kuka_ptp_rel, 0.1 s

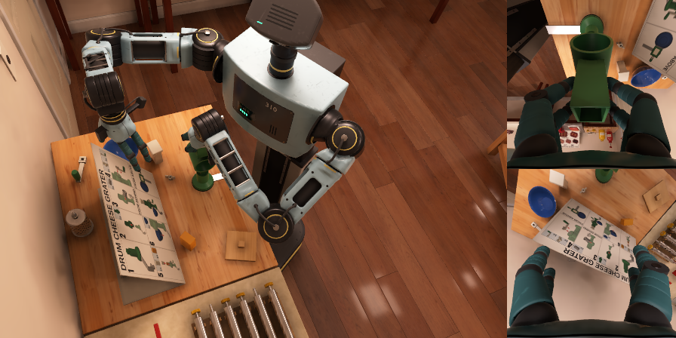R joints 93 48 -65 106 100 -115 -29, 432 -197 402, 0 0 -100, 0 100 0, 112, tips 19 -66 131, 19 66 131, -19 66 131, -19 -66 131. L joints 57 1 -73 117 -108 94 76, 214 -139 256, -22 -35 -91, 86 -51 -1, 33, tips 19 24 130, 19 -26 131, -19 -25 131, -19 24 131. Torso joints 841. Base. Camera 732 373 1301, -45 -27 -85, -63 78 8

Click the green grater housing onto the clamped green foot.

L: PTP_REL {A1 -0.16, A2 0.19, A3 -0.22, A4 0.17, A5 -0.19, A6 -0.17, A7 -0.01}
L: GRIP(18.4)
